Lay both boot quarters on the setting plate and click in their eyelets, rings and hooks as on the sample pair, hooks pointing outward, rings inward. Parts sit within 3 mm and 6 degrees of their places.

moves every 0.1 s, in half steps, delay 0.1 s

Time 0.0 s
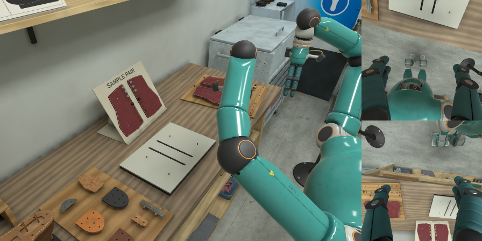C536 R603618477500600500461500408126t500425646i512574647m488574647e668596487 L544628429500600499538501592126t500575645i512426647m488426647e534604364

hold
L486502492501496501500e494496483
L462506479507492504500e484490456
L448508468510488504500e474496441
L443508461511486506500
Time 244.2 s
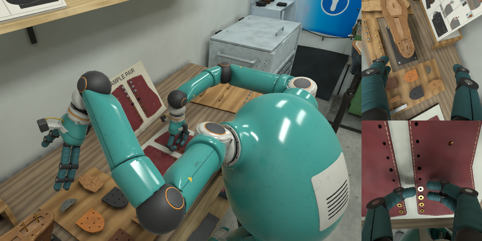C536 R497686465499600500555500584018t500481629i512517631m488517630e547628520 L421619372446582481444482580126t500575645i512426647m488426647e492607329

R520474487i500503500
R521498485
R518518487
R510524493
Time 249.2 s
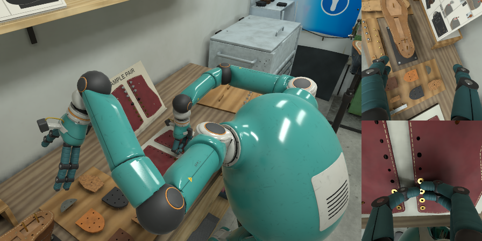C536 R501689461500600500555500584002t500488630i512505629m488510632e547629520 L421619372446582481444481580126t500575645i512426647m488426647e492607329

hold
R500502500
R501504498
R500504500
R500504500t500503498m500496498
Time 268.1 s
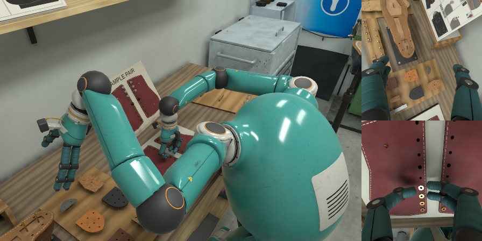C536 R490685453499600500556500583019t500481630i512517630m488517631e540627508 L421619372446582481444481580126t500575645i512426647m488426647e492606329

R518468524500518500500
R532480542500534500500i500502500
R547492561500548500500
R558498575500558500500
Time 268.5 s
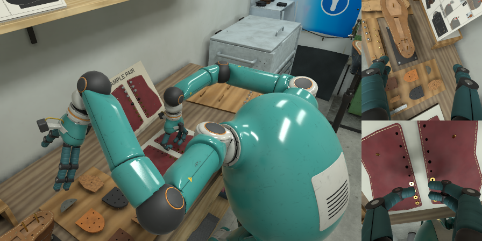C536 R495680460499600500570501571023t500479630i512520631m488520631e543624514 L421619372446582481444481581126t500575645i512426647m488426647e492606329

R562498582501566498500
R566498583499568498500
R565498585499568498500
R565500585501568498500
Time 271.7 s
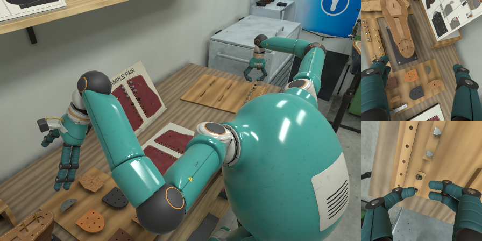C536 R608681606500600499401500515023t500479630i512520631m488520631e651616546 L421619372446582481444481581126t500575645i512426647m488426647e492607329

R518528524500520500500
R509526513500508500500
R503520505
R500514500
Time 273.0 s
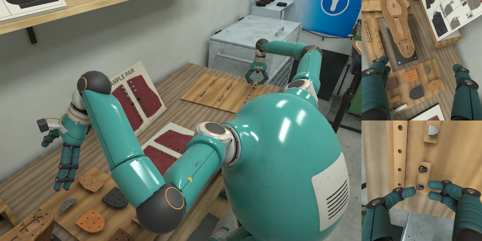C536 R610689609500600499403500524017t500483630i512517631m488517631e650619547 L421619372446582481444482580126t500575645i512426647m488426647e492607329

R500512500t500503500i500495500m500495500
R500508500t500499499i500499499m500499499
R500504500t500501498i500498499m500497499
Rt500499500i500499500m500499500
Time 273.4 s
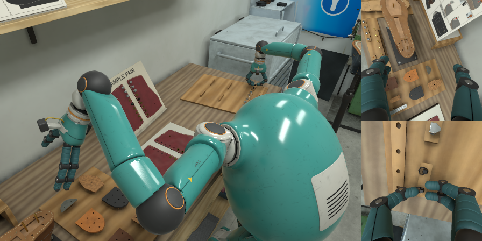C536 R610691609500600499403500524011t500485629i512514630m488514631e650619547 L421619372446582481444482581126t500575645i512426647m488426647e492607329

Rt500501499i500498499m500498499
Rt500502499i500497499m500498499
R500500500t500501500i500499500m500499500
Rt500502500i500499500m500498500
Rt500500501i500500501m500501501
Ri500500501
Rt500500501
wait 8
Rt500505500i500495500m500495500
hold
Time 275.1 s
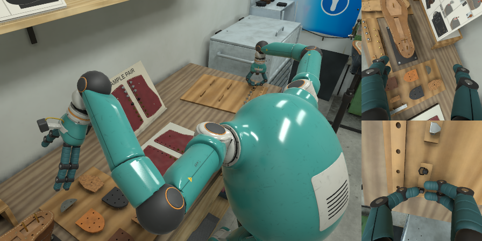C536 R610691609500600499403500524008t500487630i512512631m488512631e650619547 L421619372446582481444482580126t500575645i512426647m488426647e492607329

Rt500505500i500495500m500495500
R500502500t500500499i500500499m500499499
R500502500t500502498i500499499m500498498
Rm500497498
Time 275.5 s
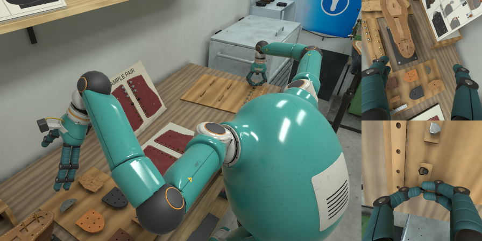C536 R610691609500600500403500524001t500490630i512507631m488510632e650619547 L421619372446582481444481580126t500575645i512426647m488426647e492607329

R500500500
R500496500
R500492500
R500486500
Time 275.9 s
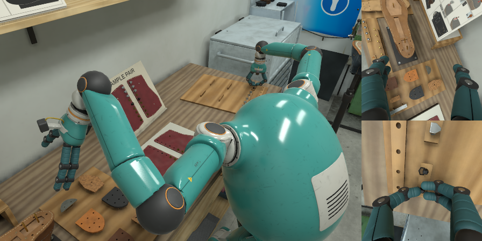C536 R610690609500600499403500524001t500490630i512507630m488510631e650619547 L421619372446582481444482580126t500575645i512426647m488426647e492607329

R500484500
R500486500
R500492500
R500496500
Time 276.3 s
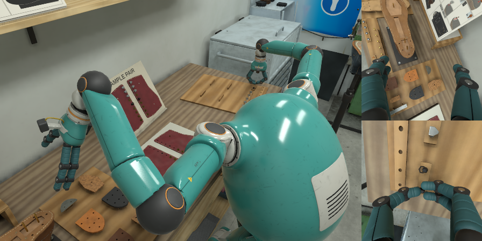C536 R610687609500600500403500524001t500490630i512507630m488510631e650618547 L421619372446582481444481580126t500575645i512426647m488426647e492607329

R500498500
hold
hold
R500484500
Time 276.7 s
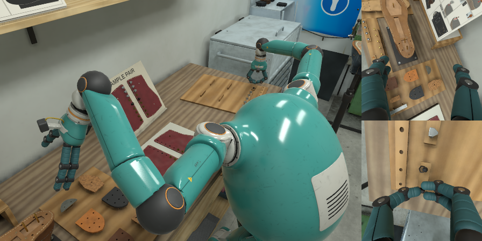C536 R610687609500600499403500524001t500490630i512507630m488510631e650618547 L421619372446582481444482580126t500575645i512426647m488426647e492607329

R498470499500498500500
R492468491500492500500
R483476479500482500500
R471484463500466500500
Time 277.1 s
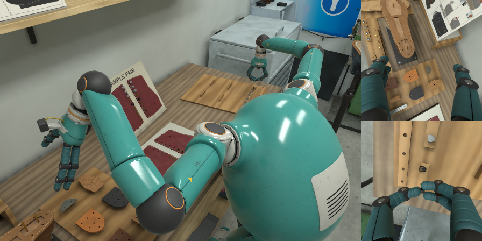C536 R609681608500600500402500520001t500490630i512507630m488510631e650617546 L421619372446582481444482580126t500575645i512426647m488426647e492607329

R459490447500452500500
R448496435500442500500
R441500429500434500500
R439500428500432500500e498492499
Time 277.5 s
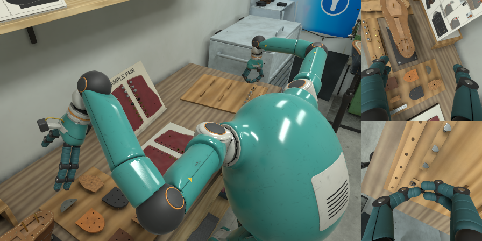C536 R599680596501600500402501482001t500490630i512507630m488510631e653615544 L421619372446582481444482580126t500575645i512426647m488426647e492607329

R437500428498432499500e493492502
R439500428498434499500
R440502427498434501500
R439500428498434501500
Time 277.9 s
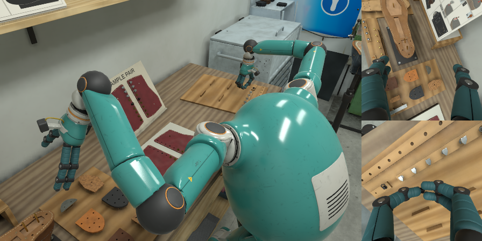C536 R586680580501600501423501436001t500490630i512507630m488510631e652614545 L421619372446582481444482580126t500575645i512426647m488426647e492606329

R439500428500434500500
R441500429500434500500
R441500429498434499500
R441500429498434499500
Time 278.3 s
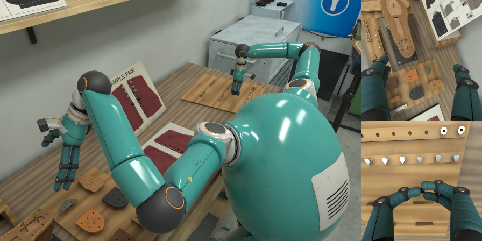C536 R572680564501600501464501407001t500490630i512507630m488510631e647615548 L421619372446582481444482580126t500575645i512426647m488426647e492606329

R441500429499434502500e451506519
R439502428499432502500e445506517
R439502428500432500500e439508518
R440500427498434499500
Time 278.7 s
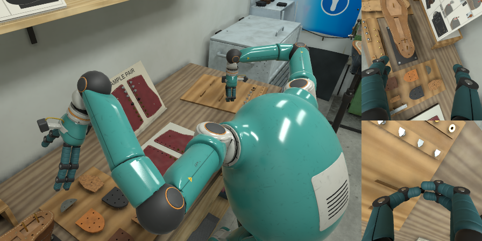C536 R559680548500600501514501401001t500490630i512507630m488510631e636617552 L421619372446582481444482580126t500575645i512426647m488426647e492606329

R440500427498434499500
R437500428499434502500
R439498430499434502500
R440498427500434500500
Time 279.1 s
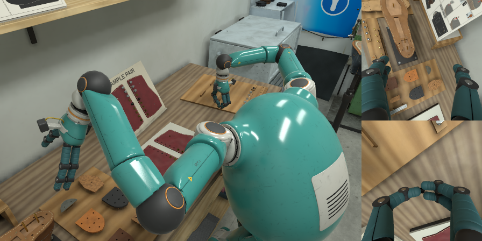C536 R544680531500600500565500424001t500490630i512507630m488510631e615621555 L421619372446582481444482580126t500575645i512426647m488426647e492606329

R438498426500434500500
R440500427500432500500
R440500427499432502500e407502482
R440500427500434500500
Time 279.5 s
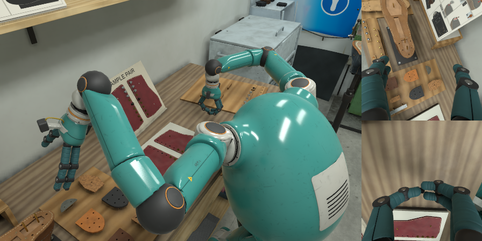C536 R531680514500600500594500466001t500490630i512507630m488510631e595623553 L421619372446582481444482580126t500575645i512426647m488426647e492606329

R440500427500434500500
R440500427499432502500
R442500427499434502500
R441500429500434500500
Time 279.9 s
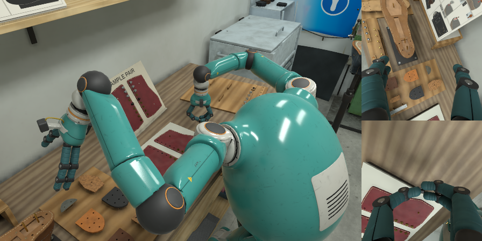C536 R518679498499600500599500516001t500490630i512507630m488510631e576624546 L421619372446582481444482580126t500575645i512426647m488426647e492606329

R439500428500434500500i500499500m500496498
R439500428499434502500
R440500427499434502500
R440500427499432502500
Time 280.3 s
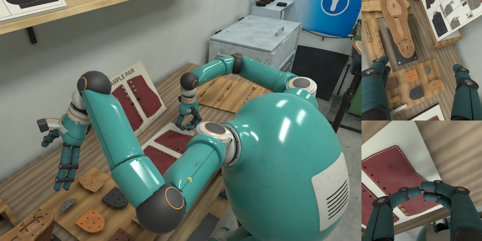C536 R507680485500600500583500556001t500490630i512506630m488510631e563625537 L421619372446582481444482580126t500575645i512426647m488426647e492606329

R441500429500434500500
R449500439500444500500
R460504451499454502500
R472514467499468502500
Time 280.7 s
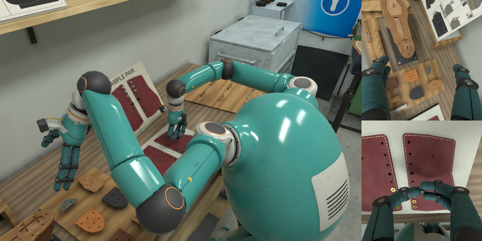C536 R494680469500600500545500589001t500490630i512506630m488510631e548625521 L421619372446582481444482580126t500575645i512426647m488426647e492606329

R483526480499482502500
R492528491499492502500
R499522498
R500512500
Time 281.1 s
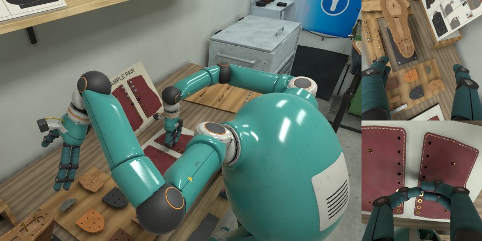C536 R492685467500600500538500593001t500490630i512506630m488510631e546627518 L421619372446582481444482581126t500575645i512426647m488426647e492606329

R502508501
R502504501500500500500
R500502500
hold
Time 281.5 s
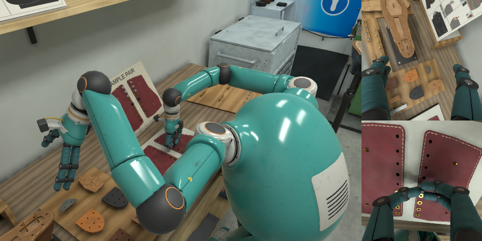C536 R492686467499600500538500593001t500490630i512506630m488510631e546628518 L421619372446582481444481580126t500575645i512426647m488426647e492606329

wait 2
R500502500
R499506502
R499506502
R500506500
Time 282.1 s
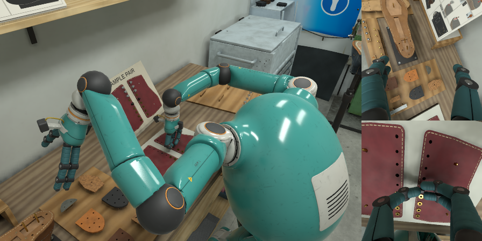C536 R492687467499600500538500593001t500490630i512506630m488510631e546628518 L421619372446582481444481580126t500575645i512426647m488426647e492606329

R500506500
hold
R500502500
hold
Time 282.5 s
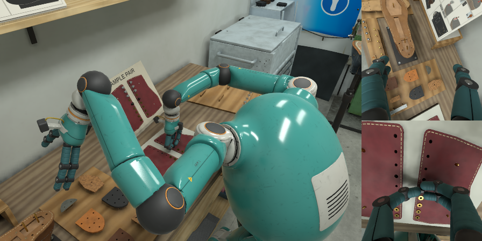C536 R492688467499600500538500593001t500490630i512506630m488510631e546629518 L421619372446582481444482580126t500575645i512426647m488426647e492606329

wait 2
R500506500
R500510500
R500512500
R500512500
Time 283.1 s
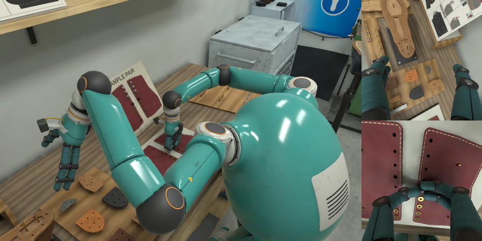C536 R492689467499600500538500593001t500490630i512506630m488510631e546630518 L421619372446582481444481580126t500575645i512426647m488426647e492606329

R500512500
R500512500
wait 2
R500504500
R499498502
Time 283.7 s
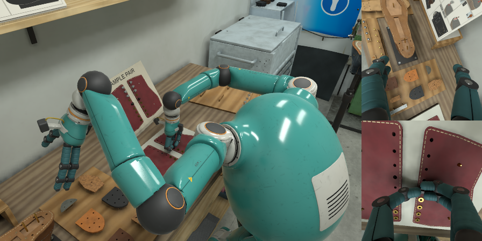C536 R492690467499600500538501593001t500490628i512506630m488511631e546630518 L421619372446582481444482581126t500575645i512426647m488426647e492606329

R500494500
R500490500500498500500t500502501m500495497
hold
R500496500
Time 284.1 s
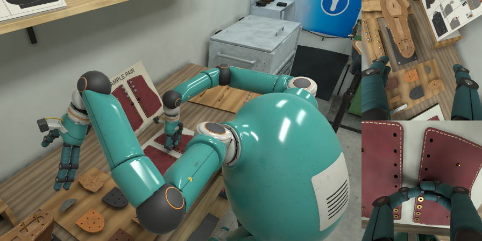C536 R492688467499600500537501593001t500490630i512506630m488510631e546629518 L421619372446582481444482581126t500575645i512426647m488426647e492606329

R500498500
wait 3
R500502500
R500504500
R500506500
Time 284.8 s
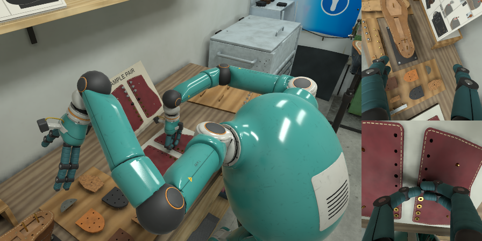C536 R492688467499600500537501593001t500490631i512506630m488510631e546629518 L421619372446582481444481580126t500575645i512426647m488426647e492606329

Rm500496498
Rt500501499m500499499
Rt500499500i500501500m500501500
Rt500498500i500503500m500503500
Rt500496500i500504500m500504500
Rt500492499i500510500m500508500
